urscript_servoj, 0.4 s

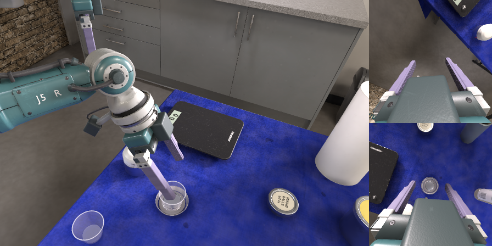R joints -3 45 -5 103 27 -75 44, 340 -381 107, 36 -21 -91, -49 -87 0, 80. L joints 49 2 -69 105 51 -114 86, 241 -23 191, 0 0 -100, 0 -100 0, 80. Torso joints 735. Camera 240 -651 499, 29 68 -67, 94 -35 5
servoj([-0.0509, 0.7810, -0.0936, 1.7976, 0.4711, -1.3008, 0.7742]) # right
rq_move(0) # right
servoj([0.8478, 0.0387, -1.2021, 1.8329, 0.8892, -1.9923, 1.5029]) # left
rq_move(0) # left
set_torso([0.735])

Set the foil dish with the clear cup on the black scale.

servoj([-0.0500, 0.7932, -0.0827, 1.8277, 0.4836, -1.3322, 0.7806]) # right
servoj([0.8629, 0.0312, -1.1890, 1.8442, 0.9093, -2.0151, 1.5159]) # left
set_torso([0.698])
